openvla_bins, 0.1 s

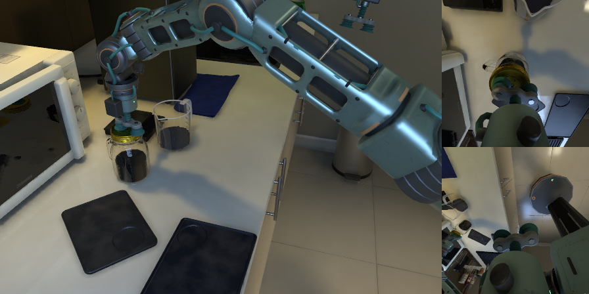R 309 -269 889, -20 89 42, 98 22 0, 40. L -214 -39 912, -1 82 57, 88 28 -39, 0. Camera 627, 0 -82 -57

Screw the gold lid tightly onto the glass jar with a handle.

128 128 128 128 128 128 255 128 128 128 129 138 135 0
